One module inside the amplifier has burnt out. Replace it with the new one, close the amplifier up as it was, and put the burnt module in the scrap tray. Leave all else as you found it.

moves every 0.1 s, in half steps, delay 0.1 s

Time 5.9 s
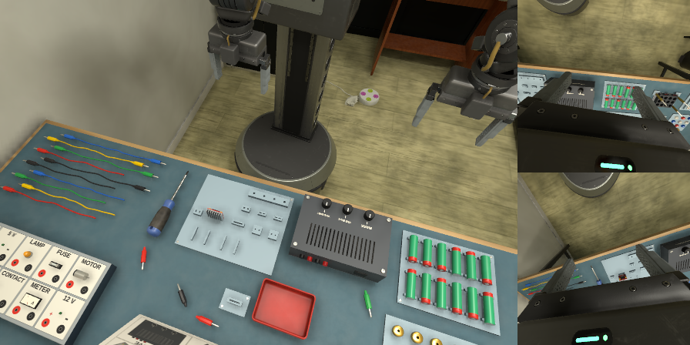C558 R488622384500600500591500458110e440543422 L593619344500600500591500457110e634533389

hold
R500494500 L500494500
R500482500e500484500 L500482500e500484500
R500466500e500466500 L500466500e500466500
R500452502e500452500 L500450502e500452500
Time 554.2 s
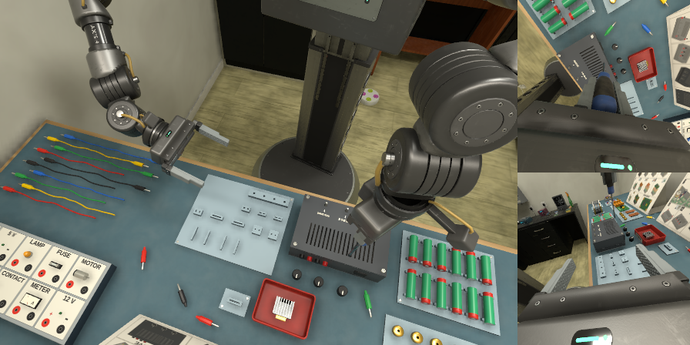C558 R475639340589525462460500408110e404580420 L546623293500600500418500443029e603535303

L517500496500462500500e509482507
L517500496500462500500e509486507
L517500496500460500500
L515498496500462500500
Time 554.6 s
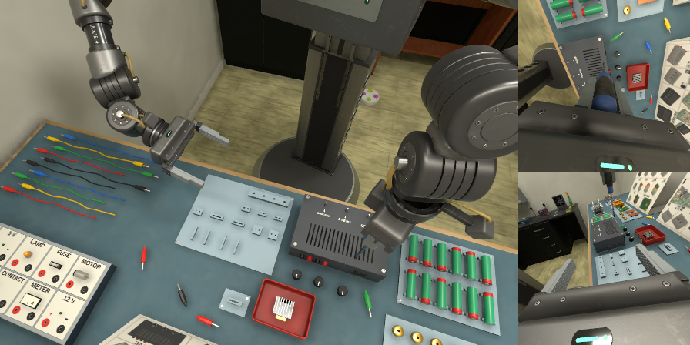C558 R475639340589525462460500408110e404581420 L549623292500600500436500424029e605533304

L517498494500462500500
L517500494500460500500
L517500496500460500500
L516500498500462500500
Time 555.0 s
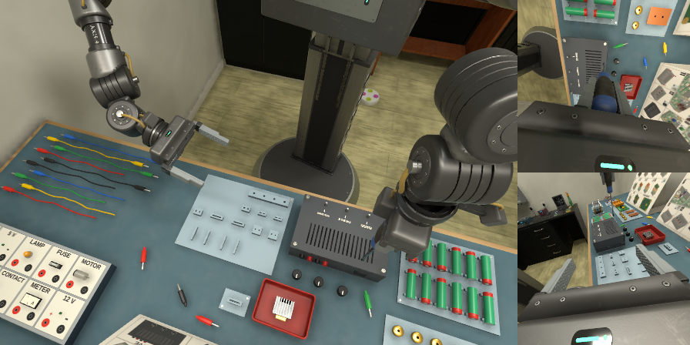C558 R475639339589525462460500408110e404581421 L552623290500600500458500409029e609534304

L516500498500462500500
L517500496500462500500
L517498494500460500500e512498501
L519498494500460500500e511488505
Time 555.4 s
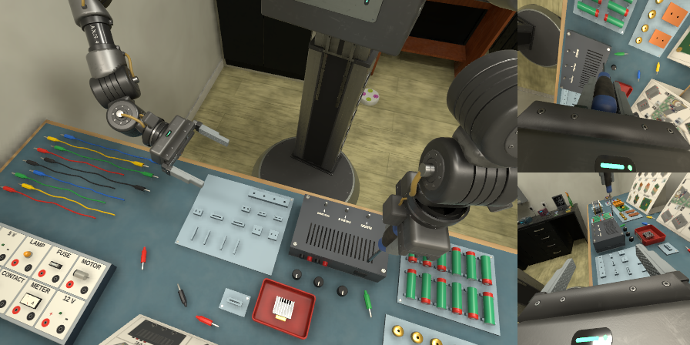C558 R475639340589525462460500408110e404581421 L555623290500600500480500402029e612536303

L517498496500462500500e509482507
L517498496500462500500e509490505
L517498496500462500500
L517498496500460500500
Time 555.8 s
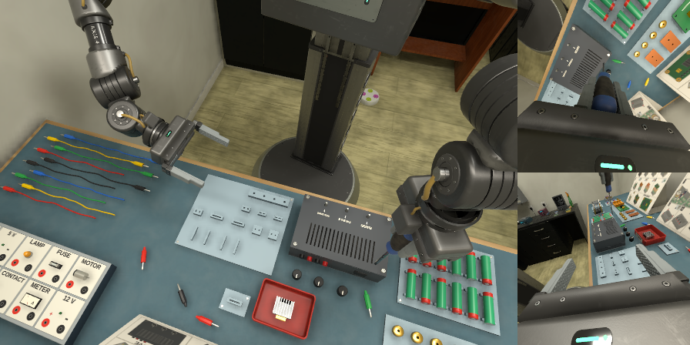C558 R475639340589525462461500408110e404581420 L559623289500600500510500401029e614534304

L517498496500460500500
L517500496500460500500
L517502496500462500500
L514504498500462500500
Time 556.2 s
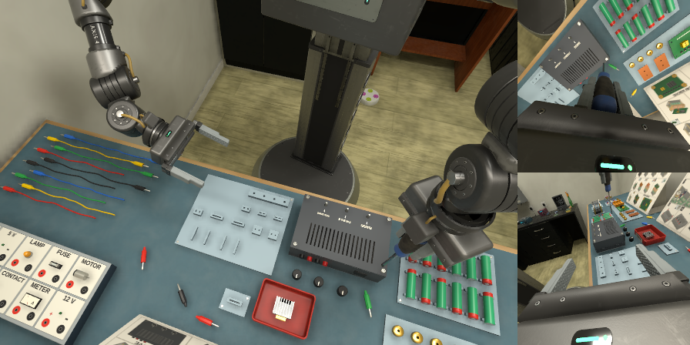C558 R475639340589525462460500408110e404581421 L562623287500600500537500407029e618535304

L510504497500462500500
L506508499500460500500
L502510500500462500500e498504498
L500512502500466500500
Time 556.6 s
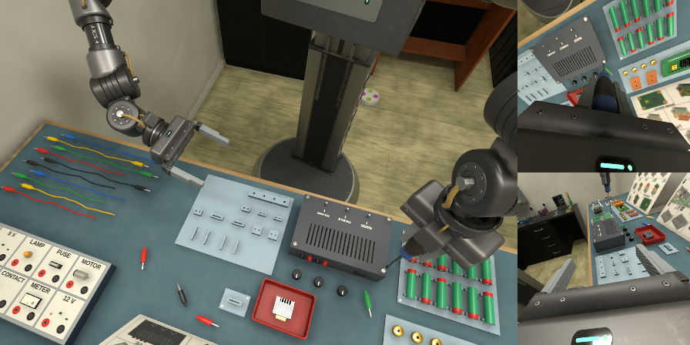C558 R475639340589525462460500408110e404581421 L564624287500600500560500420029e620537304

L498510500500472500500
L498510500500478500500
L500508498500484500500
hold
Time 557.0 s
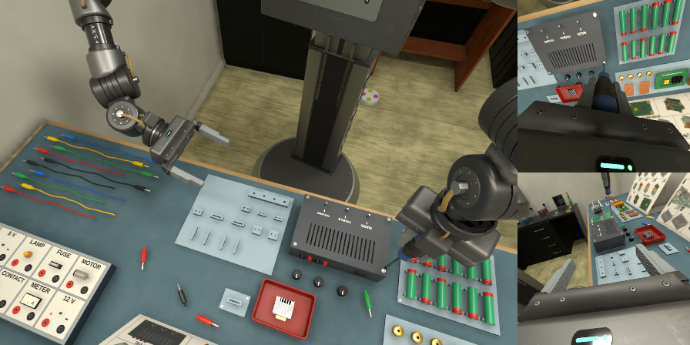C558 R475639340589525462460500408110e404581420 L564626287500600500575500434029e619538304

L500500500
hold
hold
hold
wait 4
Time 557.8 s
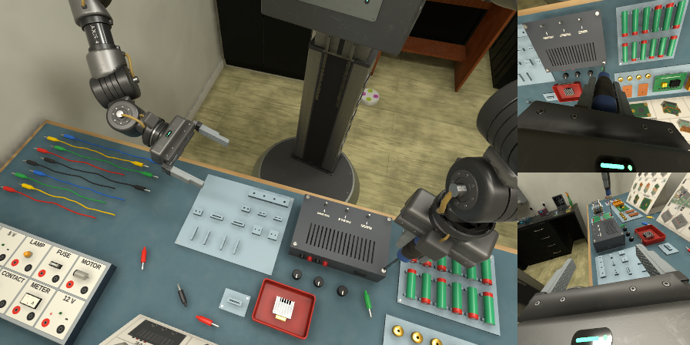C558 R475639340589525462460500408110e404581420 L564627287500600500577500437029e619539304

L500502500
L500506500
L500508500
L500508500
L500506500
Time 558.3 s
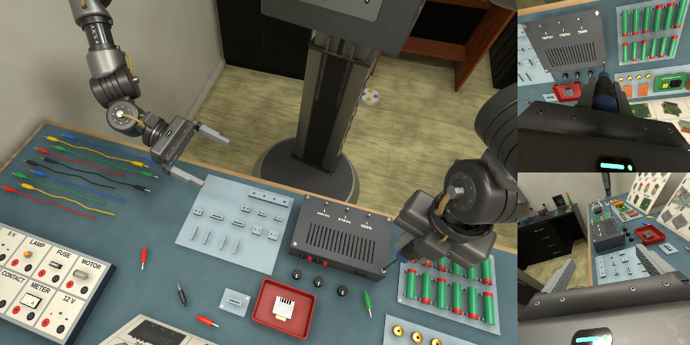C558 R475639340589525462460500408110e404581420 L564628287500600500577500437029e619539303

L500504500500502500500
L500502500500520500500
L500502500500542500500
L500502500500570500500
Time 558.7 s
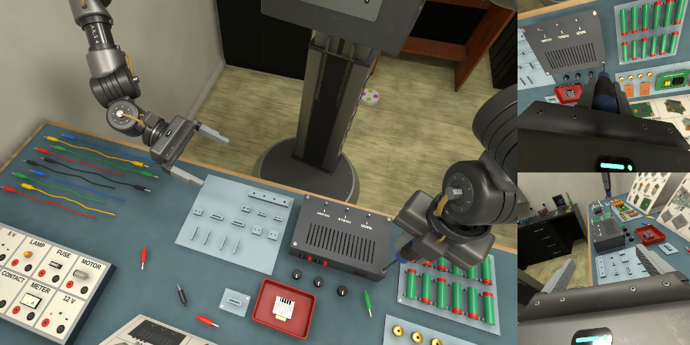C558 R475639340589525462460500408110e404580420 L564629287500600500572500431029e619540303

L500502500500592500500e498488504
L500502500500604500500e496484503
L500502500500606500500e496486503
L500502500500606500500e496488503
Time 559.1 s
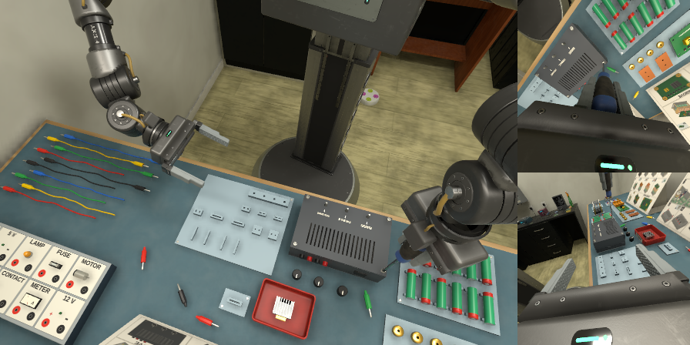C558 R475639340589525462460500408110e404581420 L564629287500600500519500402029e618538304

L500502500500606500500e498488504
L500502500500606500500e498488504
L500502500500606500500e498488502
L500502500500606500500e502504498
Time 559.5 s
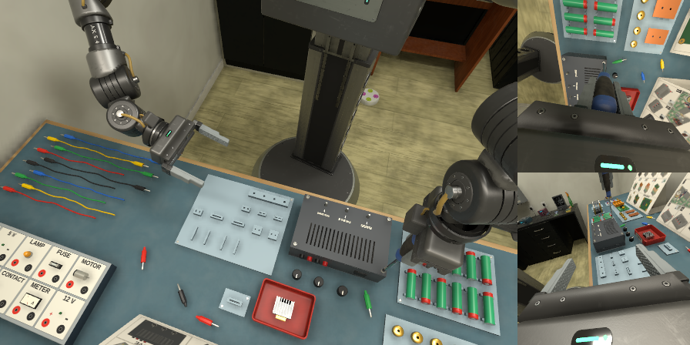C558 R475639340589525462460500408110e404581421 L564629287500600500449500414029e617535304

L500502498500606500500
L500502498500608500500
L500502498500606502500
L500502500500606502500e504504500
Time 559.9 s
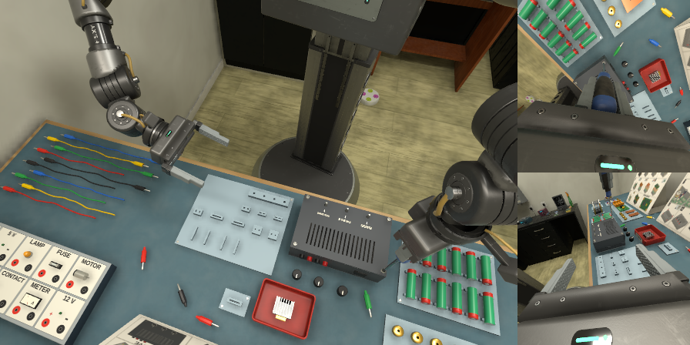C558 R475639340589525462460500408110e404581420 L564629286500600500408500461029e617535304

L500502500500606500500e504508498
L500502500500606500500e500502500
L500502500500606500500e498494502
L500502502500604502500e502504498
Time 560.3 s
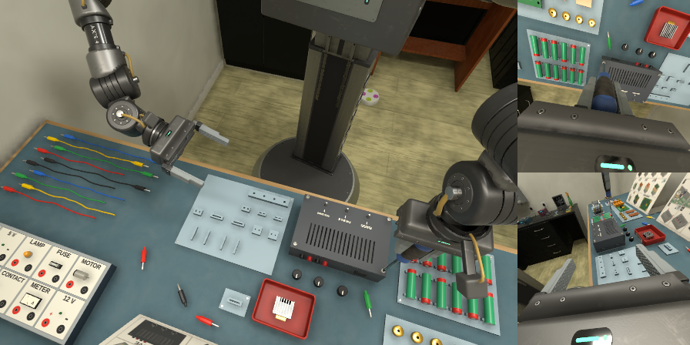C558 R475639340589525462460500408110e404581421 L564629286500600500409500541029e617535304

L500500502500606500500e504506498
L500500500502606500500e502500500
L502500500502606500500e500492504
L500500500500606500500e502500500
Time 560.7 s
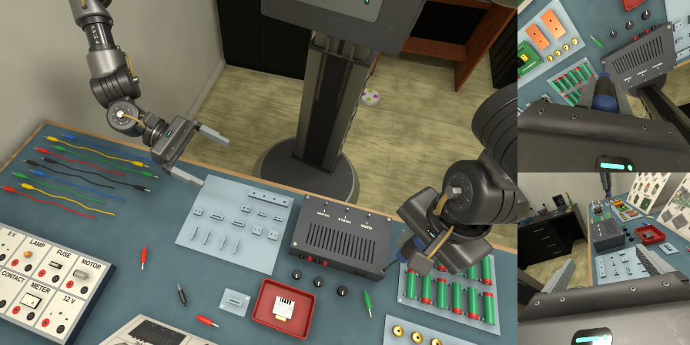C558 R475639339589525462460500408110e404581420 L564629286500600500458500591029e617535304

L500500502500606500500e504508498
L500500500502606500500e500504498
L500502500502606500500e498494502
L500502502502606500500e500500500
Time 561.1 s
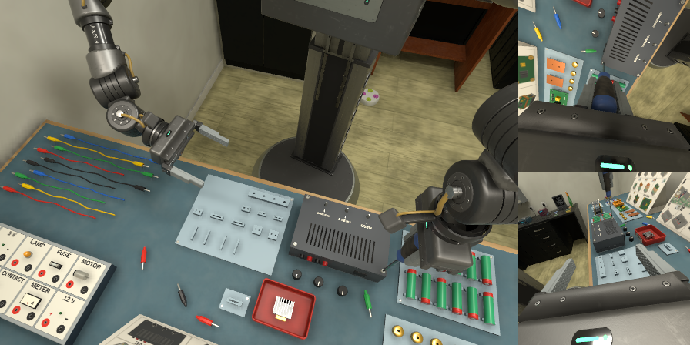C558 R475639340589525462460500408110e404581421 L564629286500600500520500598029e618535304

L500502504500602500500e502508498
L500502502502588500500
L500500500502564500500
L500496500502534500500
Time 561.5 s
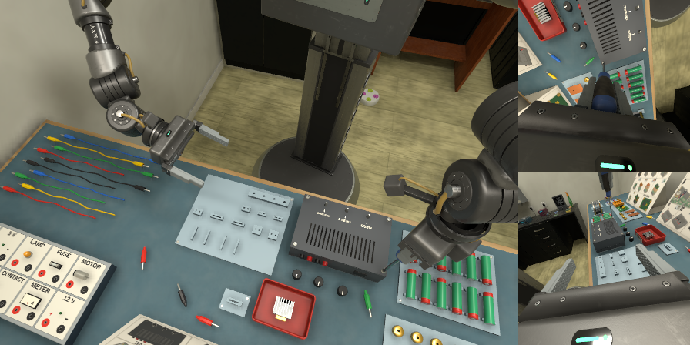C558 R475639340589525462460500408110e404581421 L564629286500600500580500559029e618535304

L498492502502514500500
L498486500
L500486500500496500500
L502490500498478500500
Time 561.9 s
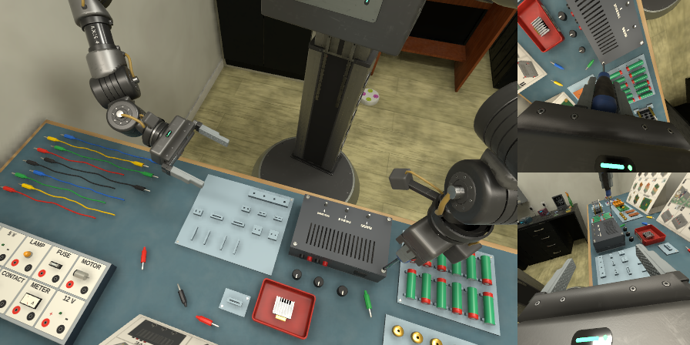C558 R475639340589525462460500408110e404581421 L564627286500600501586500551029e617535305

L502496500500456500500
L500500500500428500500
L500500500500406500500
L500500500500394500500e500502500
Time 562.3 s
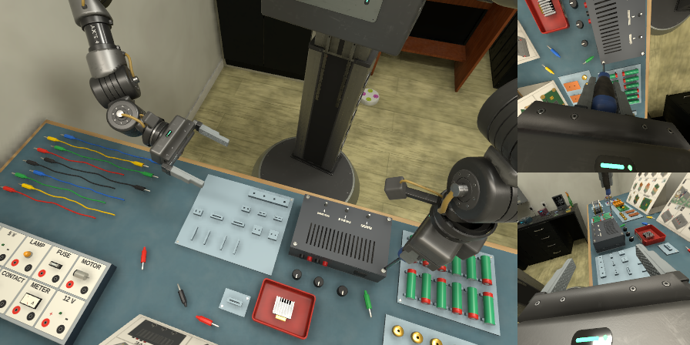C558 R475639340589525462460500408110e404581421 L564627286500600500563500577029e618535305

L500500502500392500500e500498500
L500498500500392500500e500502498
L500500500500392500500e502510496
L500500500500392500500
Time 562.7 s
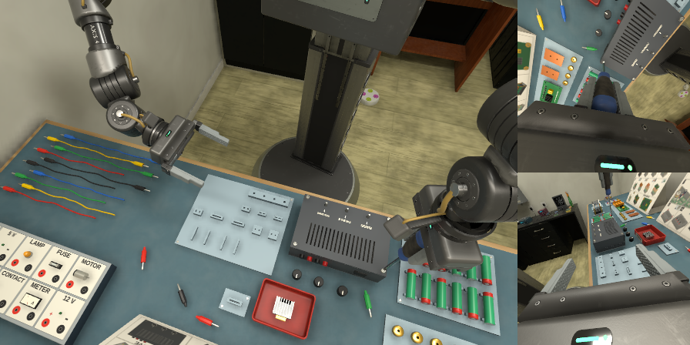C558 R475639340589525462460500408110e404580420 L564627287500600500505500600029e618536304

L502500500500392500500
L500498500500392500500
L500500500500390500500e498500500
L500498500500390500500e494488503
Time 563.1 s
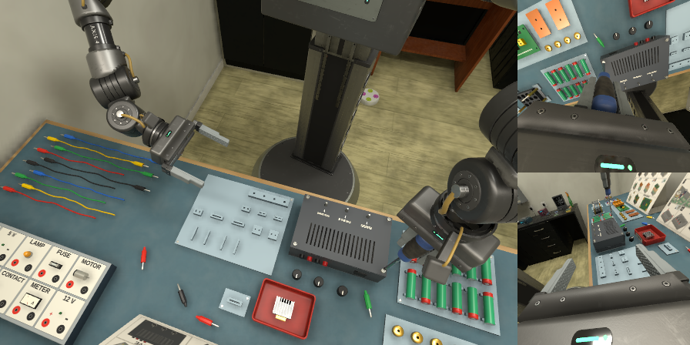C558 R475639340589525462460500408110e404581420 L564627286500600500429499571029e620539304

L500498500500392500500e498492502
L500498500500392500500e500504500
L500498500500392500500e500506498
L502500500500390498500e496496502
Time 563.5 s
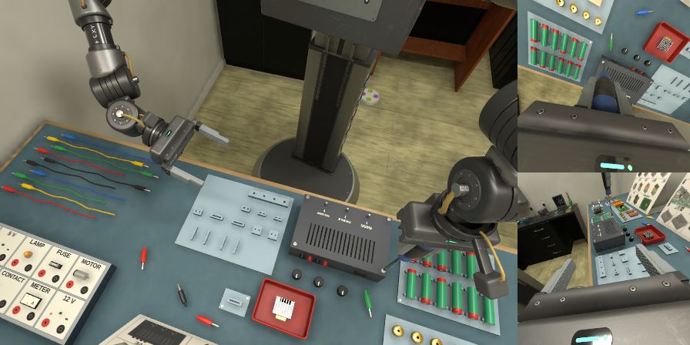C558 R475639340589525462460500408110e404581420 L564627286500600500400500505029e619538304

L500500502500390498500e496494502
L500500502500390500500e498502500
L500498502500392500500e504508497
L502500500500392500500e500500500
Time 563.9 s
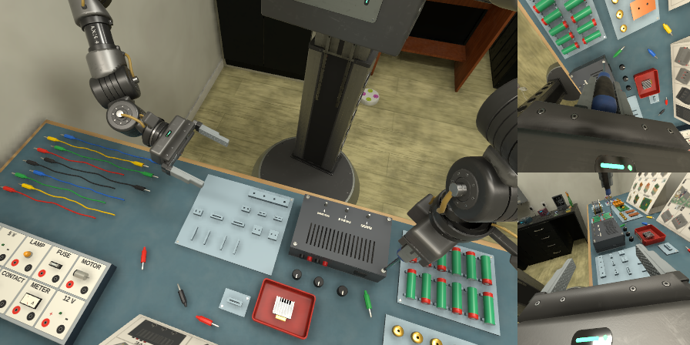C558 R474639340589525462460500408110e404581421 L564627286500600500423500436029e619538304

L500502500500392500500e496494502
L500500500500392500500e498496502
L498498502500390500500e502504498
L500500502500390500500e502506498
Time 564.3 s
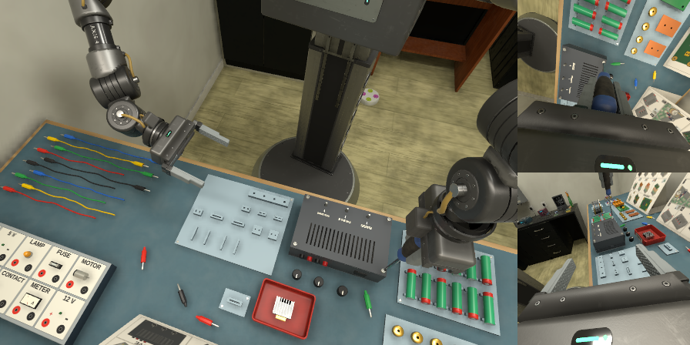C558 R475639339589525462460500408110e404581421 L564627286500600500486500401029e619537304

L500500500500394500500e498494502
L500500498500412500500e498492502
L500498498500434500500e500496500
L500498500500462500500
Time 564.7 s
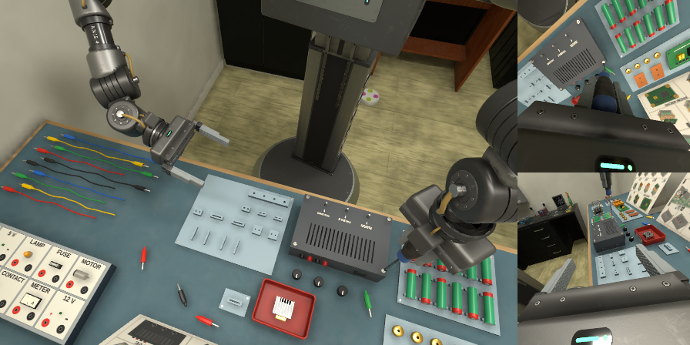C558 R475639339589525462460500408110e404581421 L564627286500600500550500413029e619537304

hold
hold
hold
L500504502
L500508502
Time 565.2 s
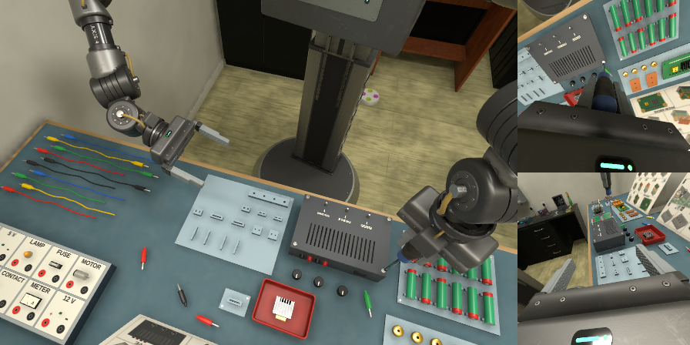C558 R475639340589525462460500408110e404581420 L564627286500600500559500419029e619537304

L500510502
L500508500
L500506500
L500504500500502500500
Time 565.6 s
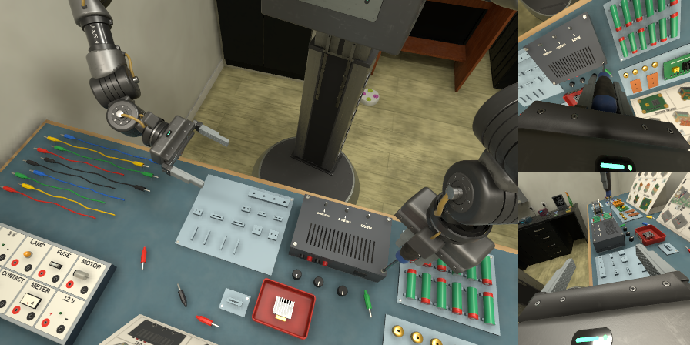C558 R475639340589525462460500408110e404581420 L564629286500600500559500419029e618539303

L500502500500520500500
L500502500500544500500
L500502500500572500500
L500502500500594500500e498488504
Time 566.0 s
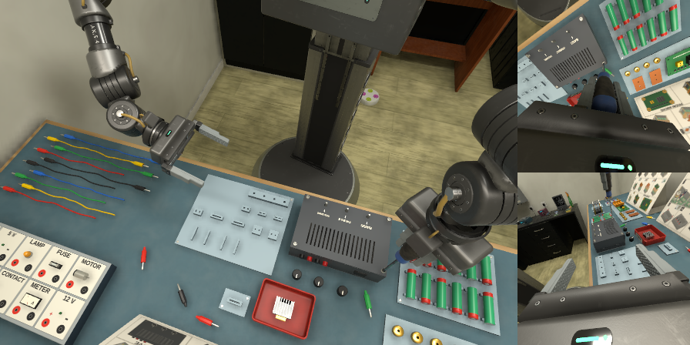C558 R475639340589525462460500408110e404580420 L564629286500600500552500415029e618539303

L500502500500606500500e496486503
L500502500500610500500e496486503
L500502500500610500500e496488503
L500502500500610500500e496488503
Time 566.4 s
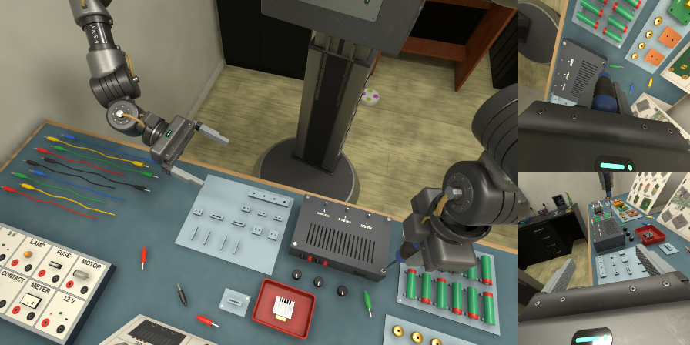C558 R475639340589525462460500408110e404581420 L564629287500600500483500401029e618536304

L500502500500608500500e500502500
L500502500500608500500e502506498
L500502500500608500500e502502500
L500502500500610502500e500492502
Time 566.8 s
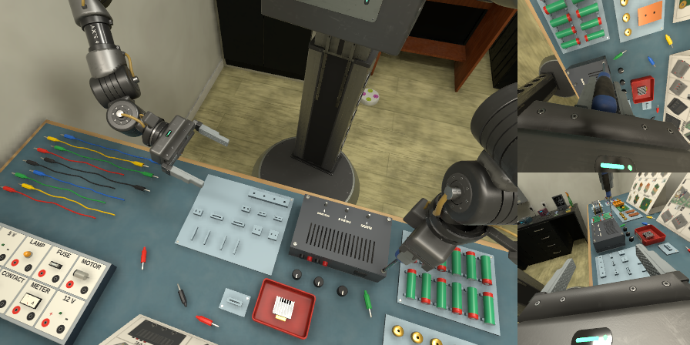C558 R475639340589525462460500408110e404581421 L564629286500600500421500439029e617536304

L500502500500608502500e502500500
L500502500500610500500e504506498
L500502500500608500500
L500502498500608500500
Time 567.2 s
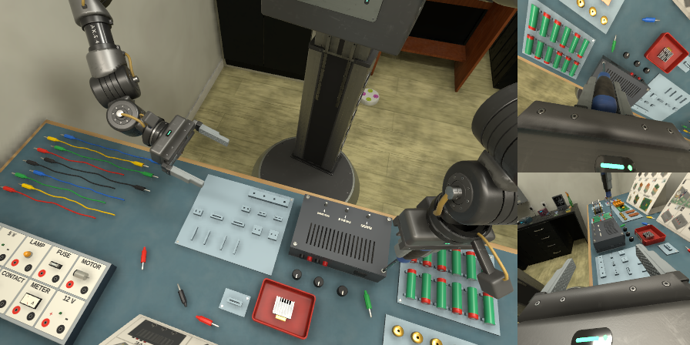C558 R475639340589525462460500408110e404581421 L564629287500600500400500508029e617535304

L500502500500608500500e504506498
L500502500500608500500
L500502500500610502500
L500502500500610502500
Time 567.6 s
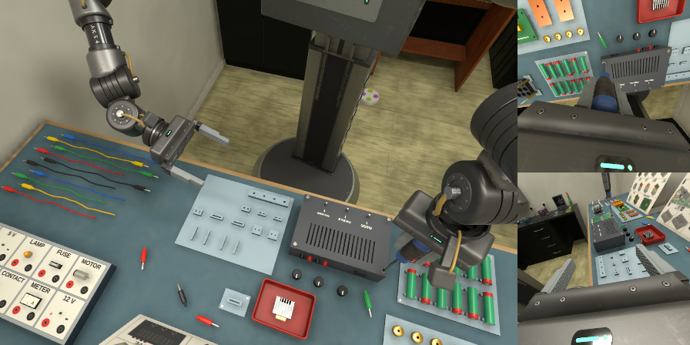C558 R475639340589525462460500408110e404581421 L564629286501600500432501573029e617536304

L500502500500608500500e502504498
L498502500500608500500
L498502500502608500500
L500502500500610500500
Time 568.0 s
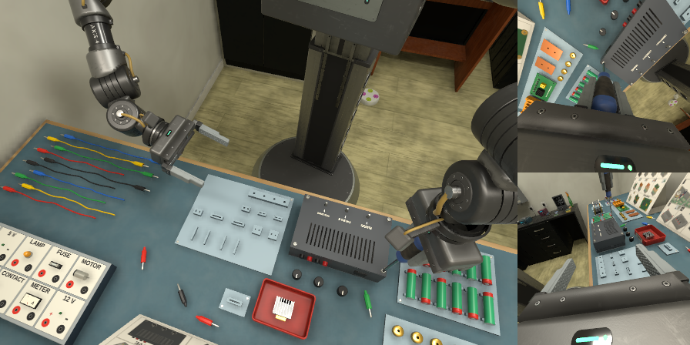C558 R475639340589525462460500408110e404581420 L564629286500600500490500600029e617536304

L500502502500608500500e502506500
L500502502500604500500e504508498
L500502500502588500500
L500500500502566500500
